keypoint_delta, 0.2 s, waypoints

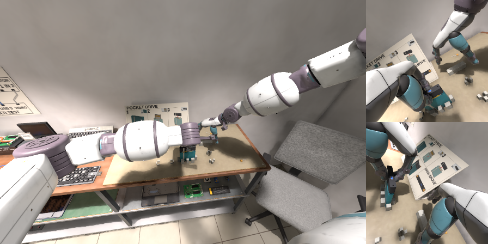R 155 560 575, 0 100 0, -78 0 62, 119, tips 21 -14 152, 30 130 154, 6 130 154. L 26 537 470, 1 100 5, 17 5 -98, 9, tips 21 -42 153, 30 -71 155, 7 -72 154. Camera 675, 0 61 79, 100 0 0

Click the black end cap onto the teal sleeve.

R500500500t500500500i500500500m500500500 L500505500498499509502500491t506461482i499528487m500512494
